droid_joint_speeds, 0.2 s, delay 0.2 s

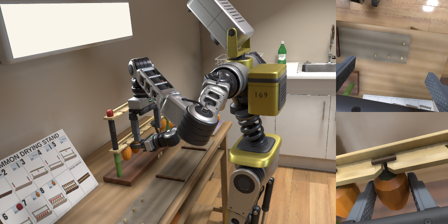R joints 48 -2 -94 70 -30 -69 -79, 536 102 901, 96 12 -24, 12 -99 0, 49. L joints 106 107 -78 134 -74 113 -151, 220 400 1131, 0 0 -100, 0 100 0, 110. Torso joints 484. Base. Camera -331 1128 1489, 51 -80 -31, -85 -51 -9

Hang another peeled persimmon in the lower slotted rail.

[-0.02, 0.03, -0.01, 0.08, -0.01, -0.05, -0.01, 0.44, 0.00, 0.00, 0.00, 0.00, 0.00, 0.00, 0.00, 0.00, 0.000, 0.000, 0.000, 0.00]
